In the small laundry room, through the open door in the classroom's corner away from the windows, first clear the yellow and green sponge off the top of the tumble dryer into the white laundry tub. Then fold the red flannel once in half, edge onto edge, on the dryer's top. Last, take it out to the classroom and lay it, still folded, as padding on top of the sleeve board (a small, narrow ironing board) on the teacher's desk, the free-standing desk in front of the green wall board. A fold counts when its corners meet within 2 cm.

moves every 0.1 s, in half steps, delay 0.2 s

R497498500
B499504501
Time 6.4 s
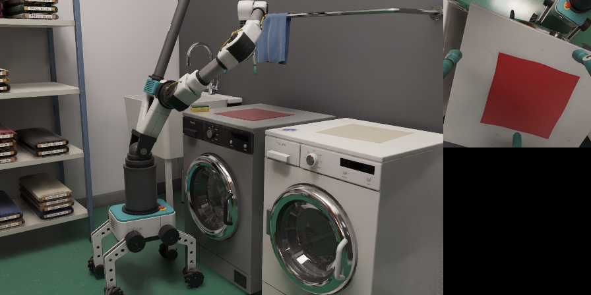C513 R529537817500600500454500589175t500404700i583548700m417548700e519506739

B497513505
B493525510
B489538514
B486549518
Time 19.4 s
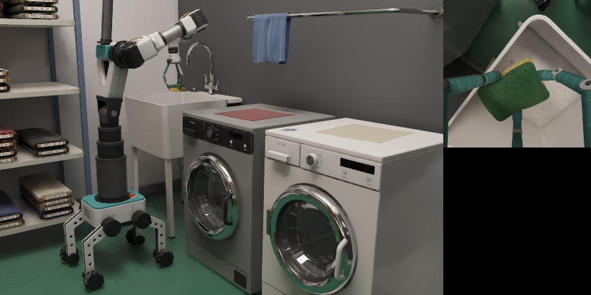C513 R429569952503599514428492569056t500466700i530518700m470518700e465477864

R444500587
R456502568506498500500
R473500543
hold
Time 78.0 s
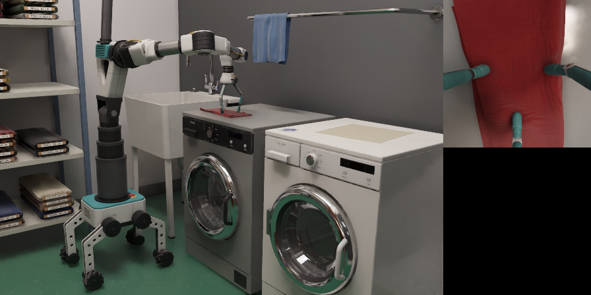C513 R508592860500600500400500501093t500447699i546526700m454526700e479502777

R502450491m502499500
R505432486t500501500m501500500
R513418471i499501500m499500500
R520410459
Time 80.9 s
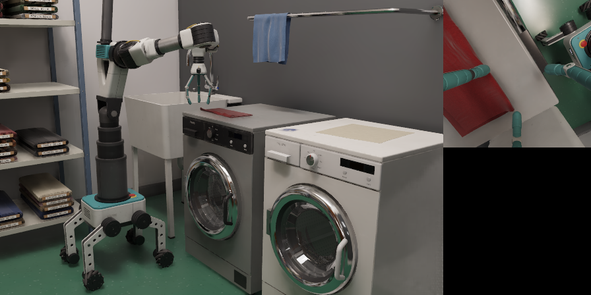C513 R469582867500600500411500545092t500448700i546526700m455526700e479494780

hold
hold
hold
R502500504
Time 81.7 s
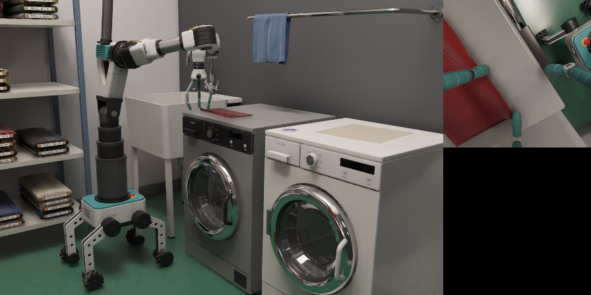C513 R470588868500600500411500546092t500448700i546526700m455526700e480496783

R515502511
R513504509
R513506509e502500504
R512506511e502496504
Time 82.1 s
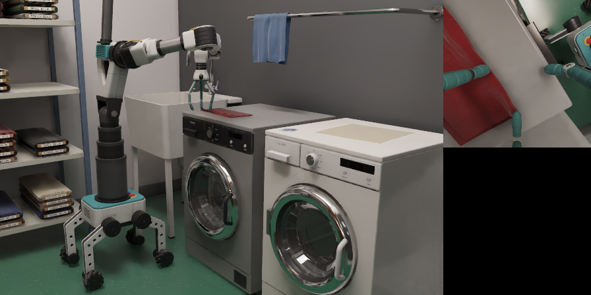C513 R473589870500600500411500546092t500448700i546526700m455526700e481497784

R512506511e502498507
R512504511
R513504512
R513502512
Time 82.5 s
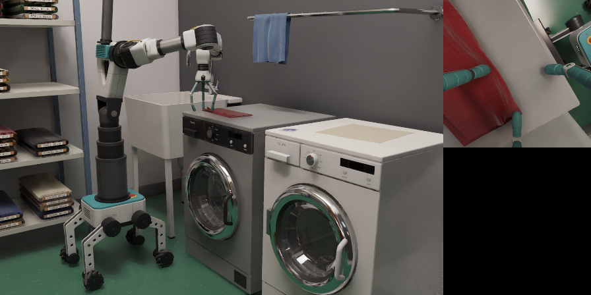C513 R476590872500600500411500546092t500448700i546526700m455526700e481496786

R512500511
R509498508
hold
hold
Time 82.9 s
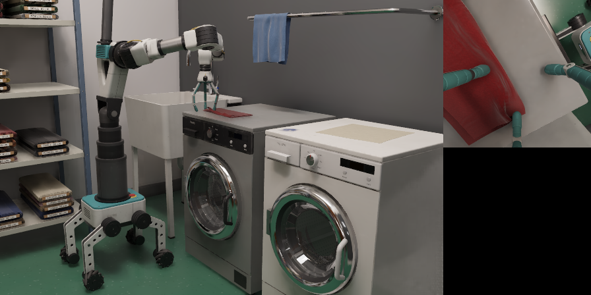C513 R478591874500600500411500546092t500448700i546526700m455526700e482496788

hold
R500498500500494500500
R504498501500486500500
R509498502499476501500
R513496504499468501500
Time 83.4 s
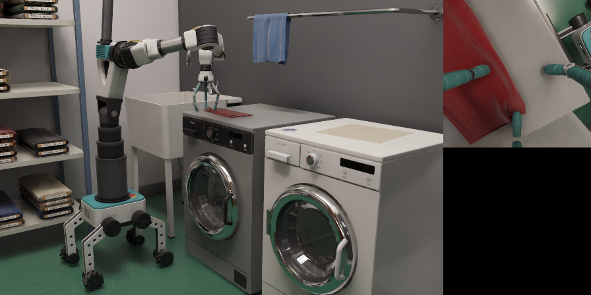C513 R479591874500600500411500545092t500448700i546526700m455526700e482496788

R516496506497460503500
R516496506497456503500
R517498508497454503500
R516498509496454502500
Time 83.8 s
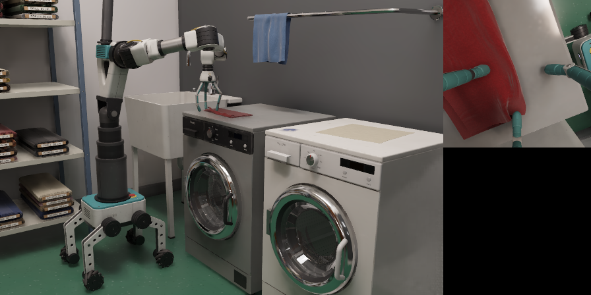C513 R481591874499600499404499529092t500448700i546526700m455526700e482497789

R516496512496454502500
R515496513497454500500e504496520
R515496513499454501500
R512498514500454500500
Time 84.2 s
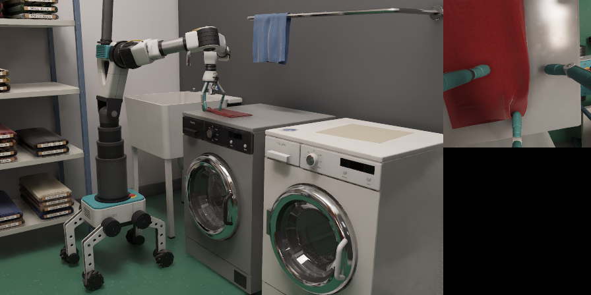C513 R485591876498600496400498502092t500448700i546526700m455526700e483498792

R512498514500454500500
R511498515501454499500
R509498516500454500500
R509498516500454500500
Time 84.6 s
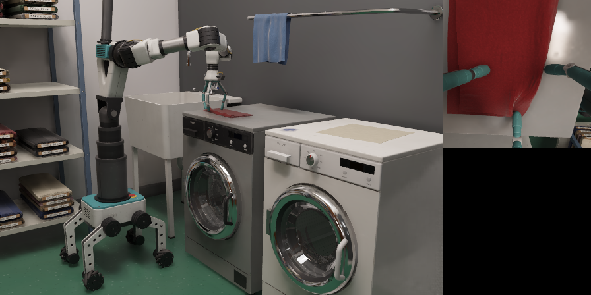C513 R487591878498600495403497475092t500448700i546526700m455526700e484497795

R508498518500454500500
R507498519501454499500i499499500
R505498518501456499500
R504498517501460499500e503496511
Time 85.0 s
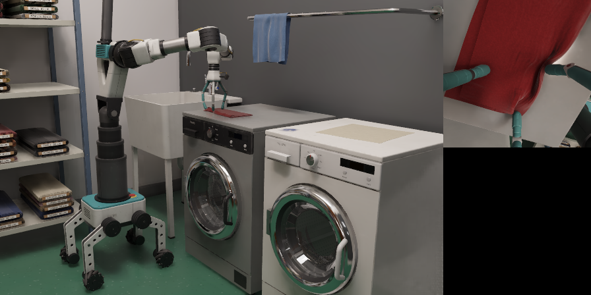C513 R490591880499600495414497450092t500448700i546527700m455526700e485498798

R501498514500468500500e501498511
R499498510500476500500
R497498506500486500500
hold
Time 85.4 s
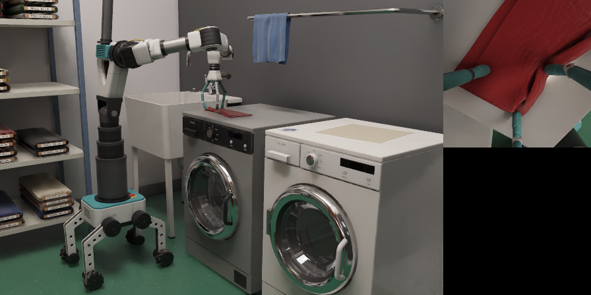C513 R491591883501600495428497430092t500448700i546527700m455526700e485497801

hold
hold
R499498501497500497500
R497496503493500496500
R496494504488500495500
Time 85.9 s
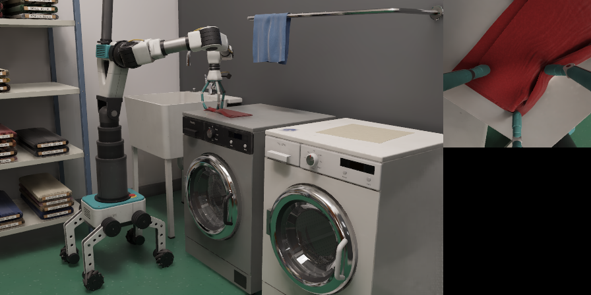C513 R491591884501600495433497426092t500448700i545526700m455526700e485498801

R496496504488500495500
R497500503490500496500
R496504502
hold
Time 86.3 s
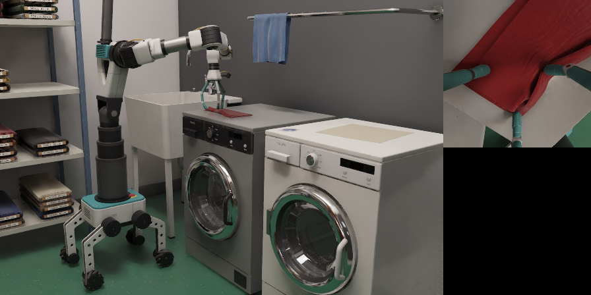C513 R491590884503599490433495426091t500448700i545526700m455526700e485496805

R497502500
hold
Rm499501499
hold
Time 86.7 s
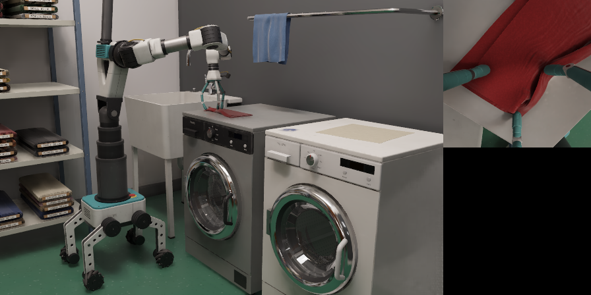C513 R491591884504599488433494426091t500448699i545526700m455526700e486496807

hold
Rt500490500
hold
hold
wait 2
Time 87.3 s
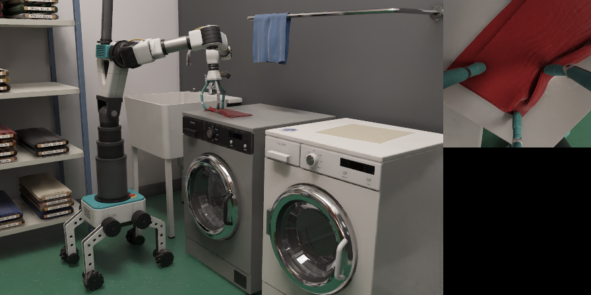C513 R491591884504599488433494426097t500440699i545526700m455526699e486496807

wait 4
R496500502500500497500
R496502502501500496500
hold
R497500500500500497500
R497500500
hold
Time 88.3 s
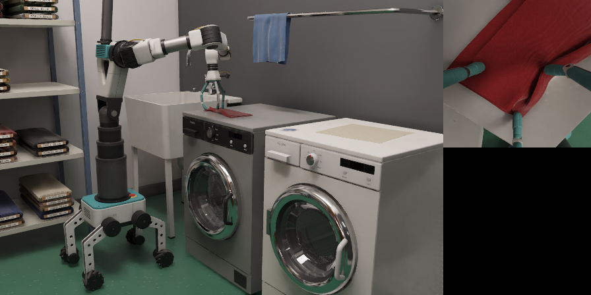C513 R491591884506599488432495426097t500439699i545526700m455526699e486496807

hold
Rt500485500
hold
hold
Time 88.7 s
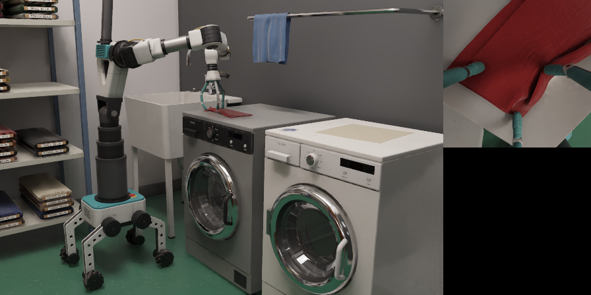C513 R491591884506599488432495427097t500439699i545526700m455526699e486496807

hold
hold
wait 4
Rt500489500
hold
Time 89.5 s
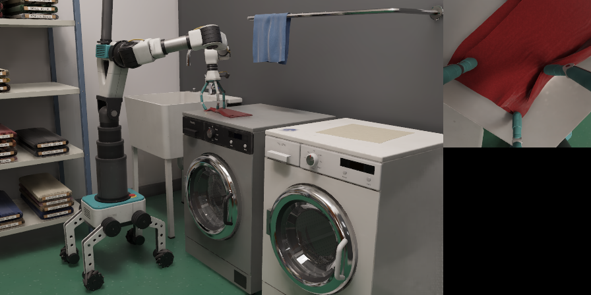C513 R491591884506599488432496427105t500427700i545526700m455526699e486496807

Rt500491500
Rt500495499
hold
hold
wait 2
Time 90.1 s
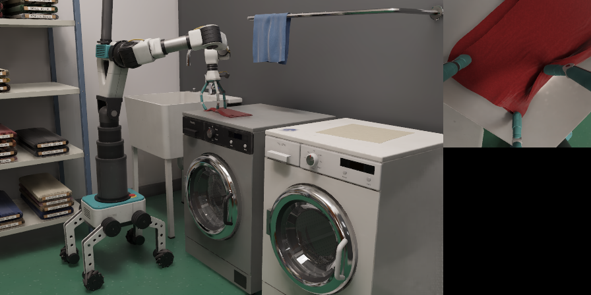C513 R491591884507599488432496427111t500417700i545526700m455526699e486496807

hold
R497486500
R496472499
R496454499500502500500
R496444496503504500500
R497434492507510504500
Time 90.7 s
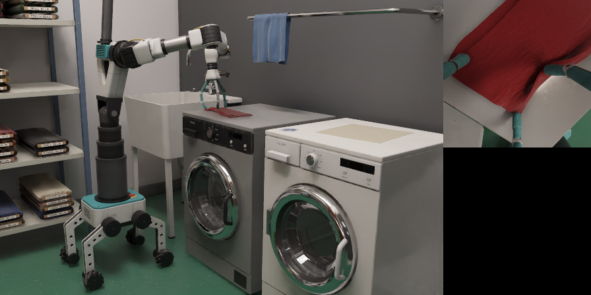C513 R491589884506599488432495427113t500415699i545526700m454526699e485495807

R499430486512516505500
R501428484513520506500e488488441
R500434482516522506500e485488441
R501446487513518506500e489496452
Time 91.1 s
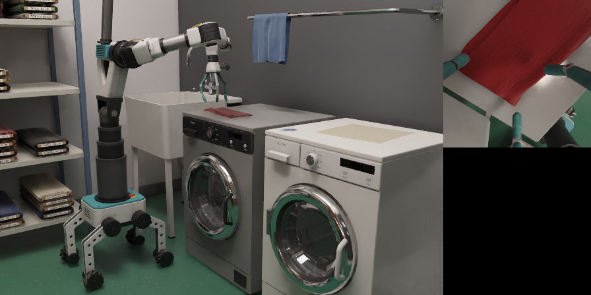C513 R491578883504600492428498431113t500415699i545526700m454526699e484493802

R501460490509514505500e493500466
R500476494506508503500
hold
hold
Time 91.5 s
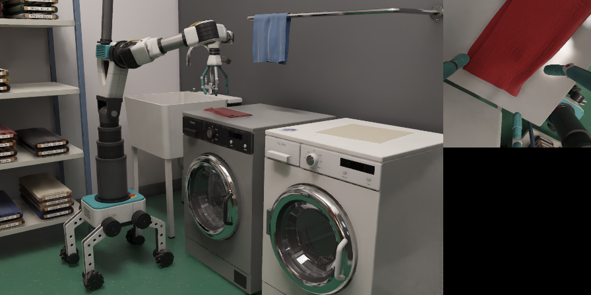C513 R491570881500600500421500439113t500415699i545526700m454526699e482491793

hold
hold
R507498490500496500500t500506500i495497500m505497501
R519498476500492500500t500512500i490495500m510494501
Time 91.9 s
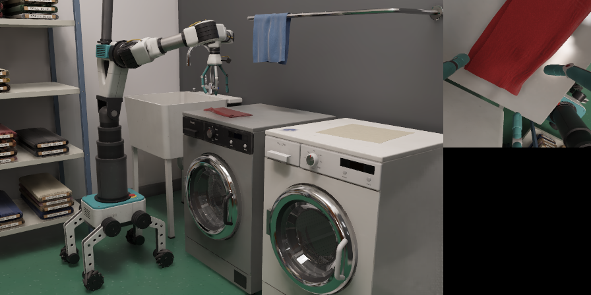C513 R491569881500600501421501439113t500415699i545526700m454526699e482491792

R539500457500486500500t500512500i490494500m511494500
R553502440500482500500t500512500i496497500m504498500
R565502427500478500500t500512500i497498500m503498500
R572504417500474500500t500512500
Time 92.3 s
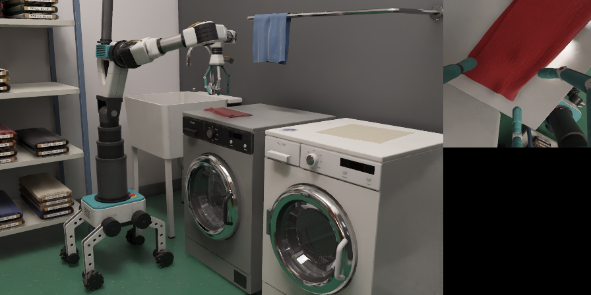C513 R495569876500600501424501435089t500428699i535520700m465521699e481492789

R577504414499472499500t500512500e483524441
R577504411499472499500t500512500e481520446
R579502412499472499500t500512500e482518451
R579502412499472499500t500512500e485520460
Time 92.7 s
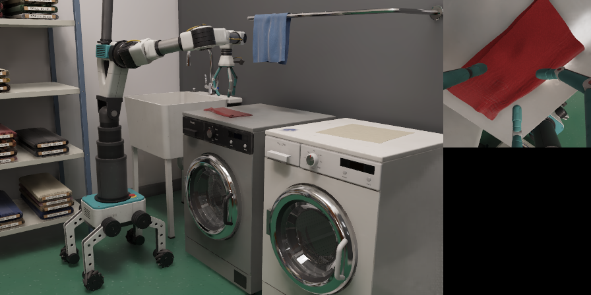C513 R508570862500600501435500424075t500445699i533519700m466519700e479497779

R573502418499474499500t500503500i495498499m505497499e487518467
R564502426499478499500t500513498i481489496m519489496
R549500442499482499500t500504500i501501500m499501500
R535500458499486499500
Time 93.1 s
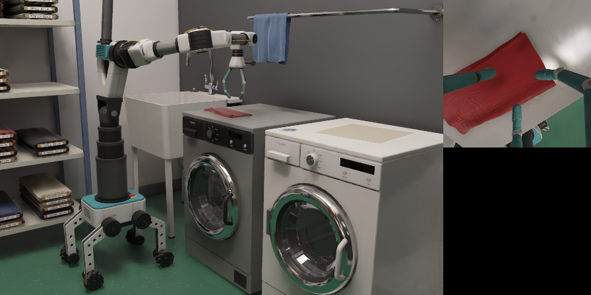C513 R521571847499600500448500415062t500457699i530517699m470517699e476500771

R520498478
hold
hold
hold
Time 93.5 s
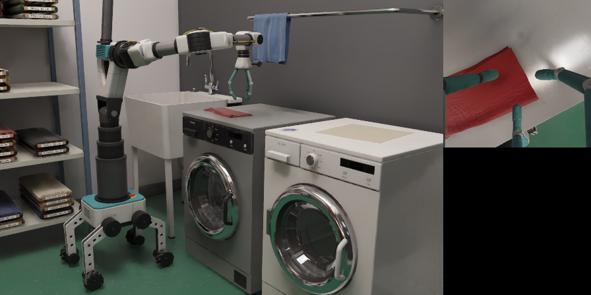C513 R528572840500600500454500411063t500461699i533519699m467519699e474501769

hold
R500514497500502500500
R503534494
R507556490500504500500
R509568490501504499500
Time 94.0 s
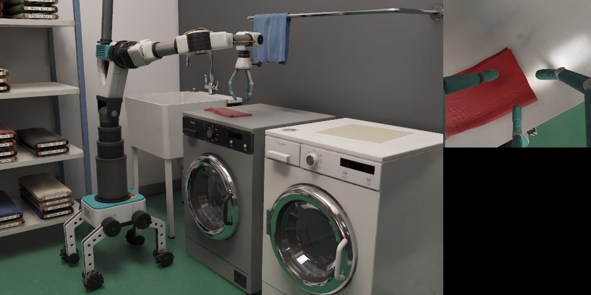C513 R528573840500600500454500411064t500461699i533519699m467519699e474502769

R508562491501504499500
R503552494
R500540497
R499536499
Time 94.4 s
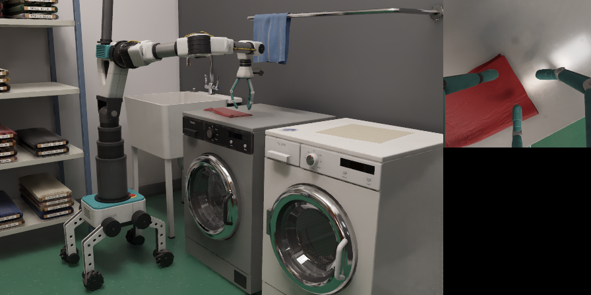C513 R530584838500600500452500412064t500461699i533519699m467519699e475505768

R499534499
R497532500
R497520500
hold
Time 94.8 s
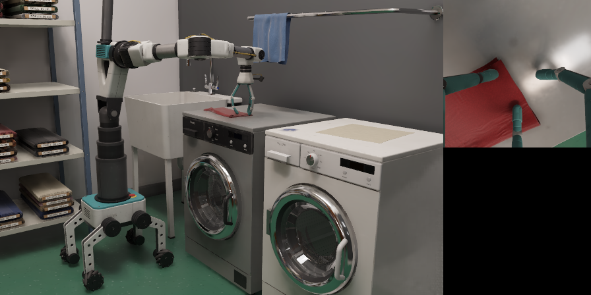C513 R530591838500600500452500412064t500461699i533519699m467519699e475507768

hold
R496504502t500503500i498498500m502498500
R495504503t500508500i493496500m506496500
R493502505t500512500i490494500m509494500
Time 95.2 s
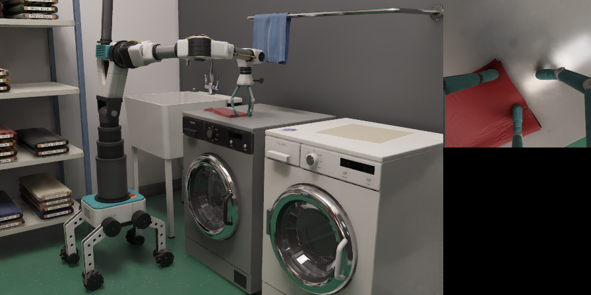C513 R530592838500600501452501412064t500462699i533519699m467520699e475508768

Rt500512500i490494500m509494501e503494505
R496502504t500512500i490494500m509494501
R496502504t500512500i490494500m509494500
Rt500512500i490494500m510493500
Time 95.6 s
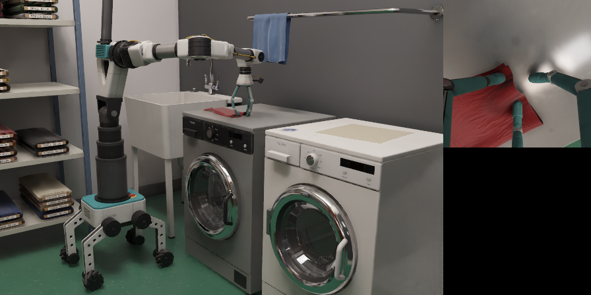C513 R530592839500600501452501412040t500475699i521512699m475515699e475508768

R495504503t500510500i496498500m510493500
Rt500505500i496498500m510493500
R495504503t500504498i495497498m505496498
Rt500511496i486492495m513491495
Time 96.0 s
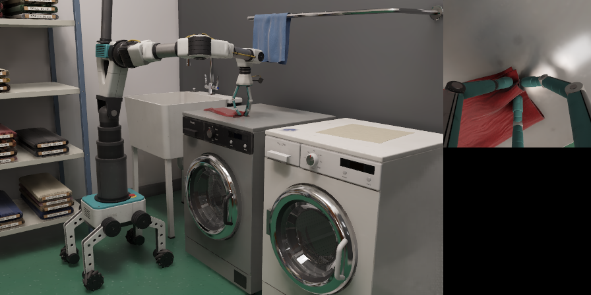C513 R529592840500600501452501412019t500486700i512507700m483511700e475507769

R496504504t500517494i480488492m520487492
R495502503t500517494i482489492m520486492
R495502503
R496502504
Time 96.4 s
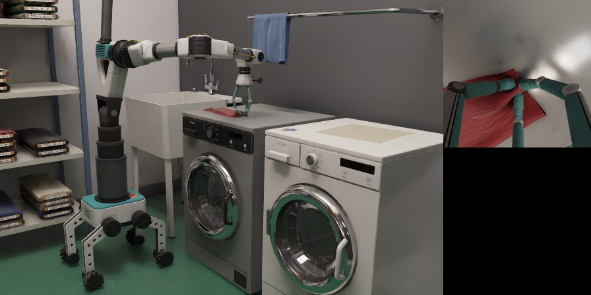C513 R529592840500600501452501412008t500490698i506504698m489508698e476507769

R495502506
hold
hold
hold
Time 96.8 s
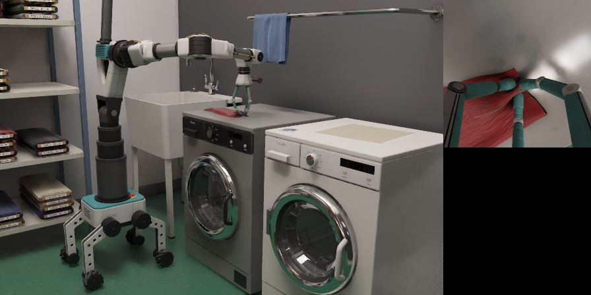C513 R529592841500600501452501412007t500490698i506504698m490508698e476507769

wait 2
R489484503t500513496i485491494m513490494
R483464507t500511496i487492495m511491495
R474442511t500510497i489493496m510492496
R464426516t500509497i490493496m509493496
R451416518m508493496
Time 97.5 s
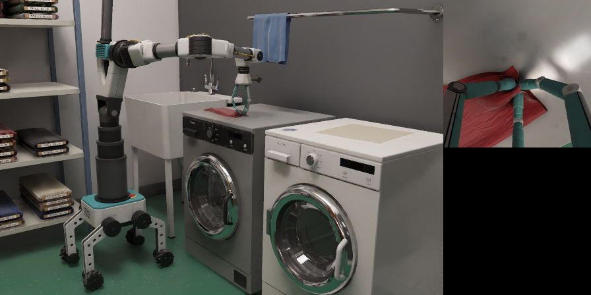C513 R528591841500600500452500412007t500490698i506504698m490508698e476506769

R443410522i491494497m508494497
R432402525t500508498
R422396530m507494497e493468499
R417394536
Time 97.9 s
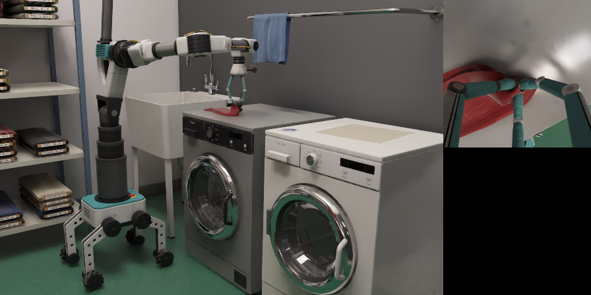C513 R521578844501600501452501412008t500490699i506504698m490508698e474503767

R417394541
R422394548
R424394552
R427394558499502501500
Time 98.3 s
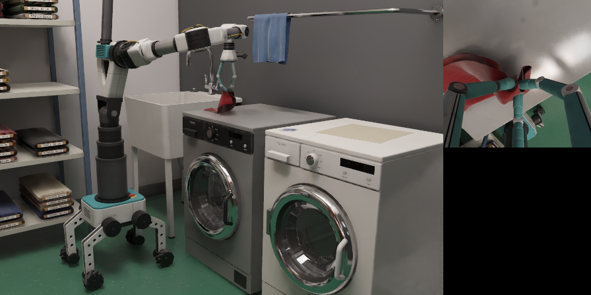C513 R508560850501600501452501412008t500490699i506504699m489508698e473498768

R428396562e505444548
R430398566500508503500e503438554
R429400568501512501500
R427402572501518501500
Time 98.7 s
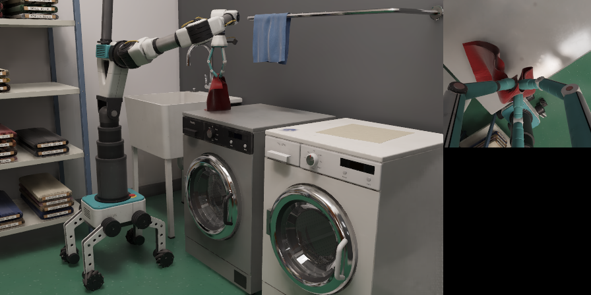C513 R496543859501600500451500413008t500490699i506504699m489508698e475489775

R425408572500522500500
R427414572499524501500
R433424569500526500500
R445438555500522500500e487452550
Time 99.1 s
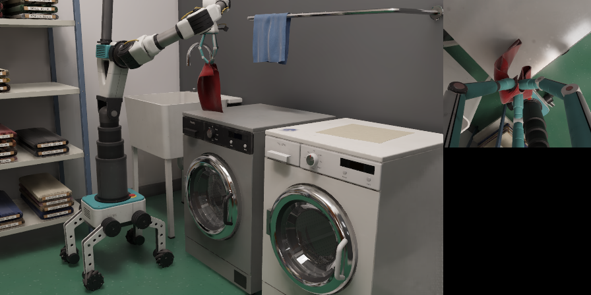C513 R484526871500600501443501418008t500490699i506504699m490508698e475478786

R458454541500518500500
R474472523
hold
hold
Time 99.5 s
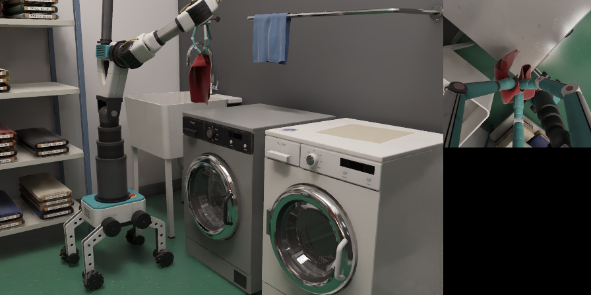C513 R475515882500600500433500426008t500490699i506504699m490508698e473468797

hold
hold
hold
hold
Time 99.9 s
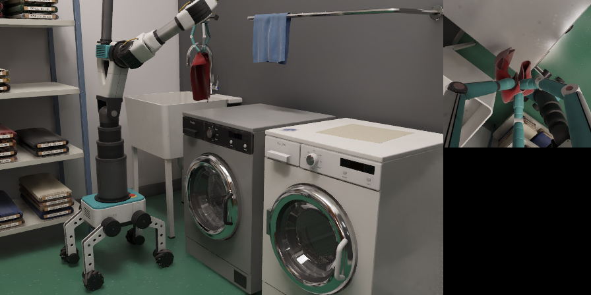C513 R473514883500600500431500427008t500490699i506504699m490508698e472467798

hold
R484498509500506500500
R470498521500514500500
R448498540500524500500
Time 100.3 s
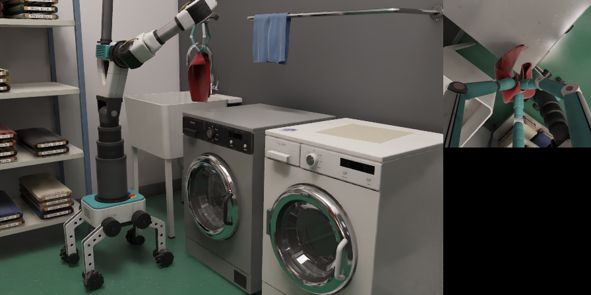C513 R474514883500600500431500427008t500490699i506504699m490508698e472467798

R431498553500534500500
R417498563500540500500
R410500567500544500500e479462556
R408500570501546501500
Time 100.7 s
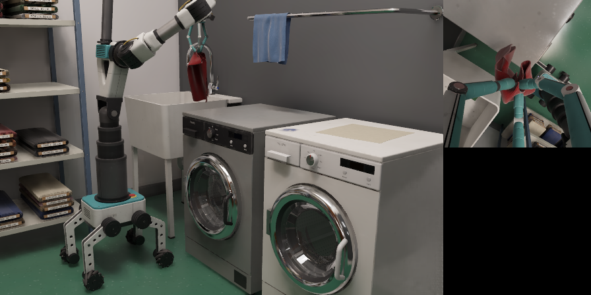C513 R467514888500600500423500436008t500490699i506504699m490508698e472464803

R408500570501548501500
R408498570503548500500
R408500570500546500500
R408500570500546500500e458460567
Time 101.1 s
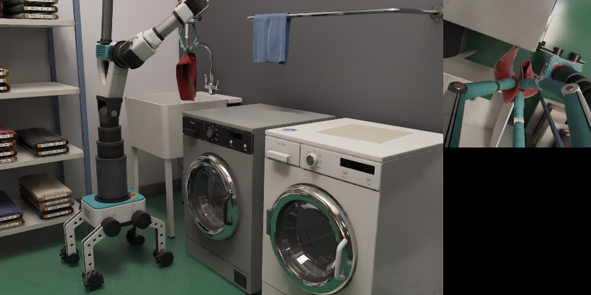C513 R452514900500600500409500459007t500489699i506504699m491509698e467457814

R408500570500546500500
R408500570501546501500
R406500569503546500500
R412500566501544501500
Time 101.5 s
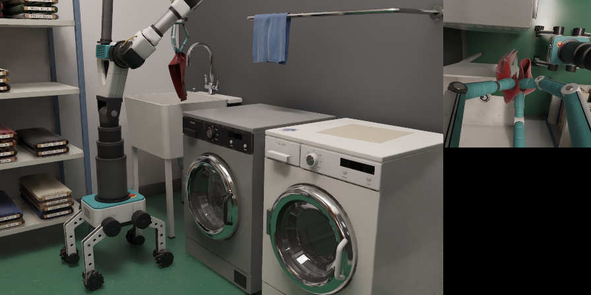C513 R437515912500600499401500485007t500489699i507504699m492509698e460450827

R418500561500542500500t500509497
R435498549501534501500
R451498537501524501500
R471498520503514500500
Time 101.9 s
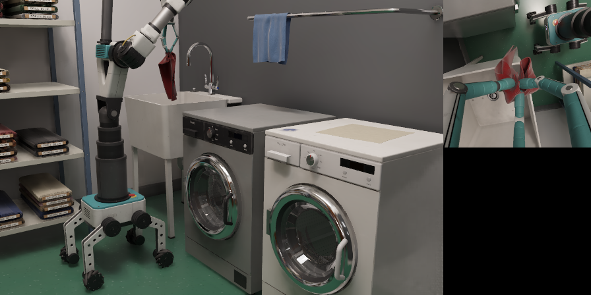C513 R422515924500600500401500511007t500489699i507503699m492509698e451445840

hold
hold
hold
hold
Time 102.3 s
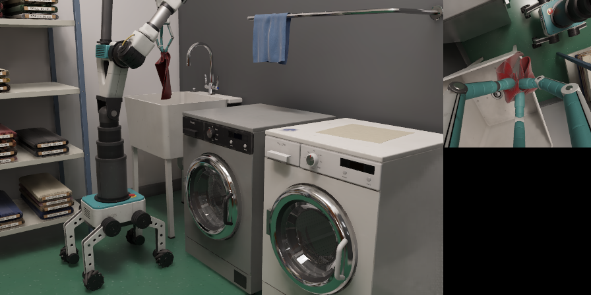C513 R416515929500600500403500523007t500489699i507503699m493509698e447443844

hold
hold
B499497498
B498489492
